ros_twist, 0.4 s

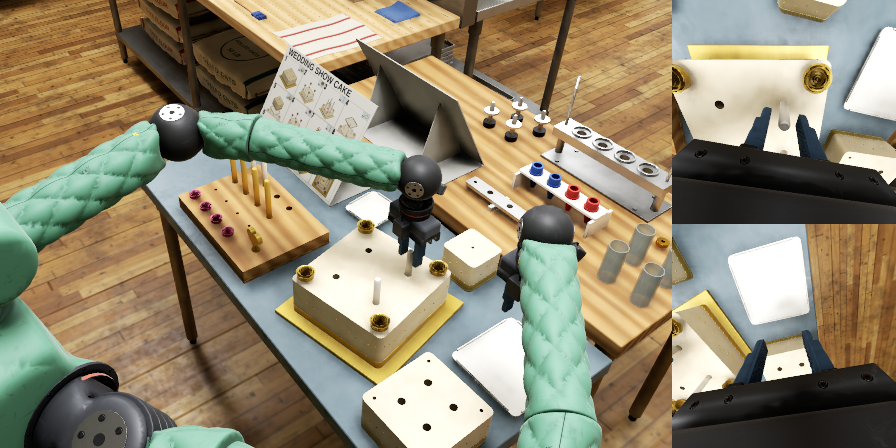R 701 -587 232, 1 0 -100, -35 -94 -1, 49. L 785 -318 170, 1 0 -100, -35 -94 0, 36. Base. Camera -151 -743 1151, 63 41 -66, 56 -83 1

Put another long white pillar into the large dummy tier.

right_twist: {linear: {x: -0.001, y: -0.001, z: 0.000}, angular: {x: 0.00, y: 0.00, z: 0.00}}
right_gripper: {position: 0.049}
left_twist: {linear: {x: 0.037, y: 0.140, z: 0.120}, angular: {x: 0.00, y: 0.00, z: 0.00}}
left_gripper: {position: 0.036}
cmd_vel: {linear: {x: 0.000, y: 0.000}, angular: {z: 0.002}}
